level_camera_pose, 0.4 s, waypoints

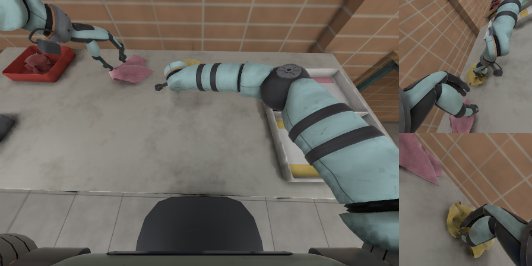R -89 433 485, -2 96 28, -8 -28 96, 2, tips 14 36 101, 17 49 103, 3 52 104. L -247 258 368, 6 100 7, -64 9 -76, 31, tips 13 -18 105, 18 -61 105, 4 -61 106. Base. Head 0 49. Camera 448, 0 89 46, 100 0 0
R478608371498596528492472596002t500500500i500500500m500500500 L438565342506600507436509424031t500500500i500500500m500500500 B500500500 E500500

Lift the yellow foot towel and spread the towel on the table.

R478608371498597526492474596000t501508498i499491498m500494499
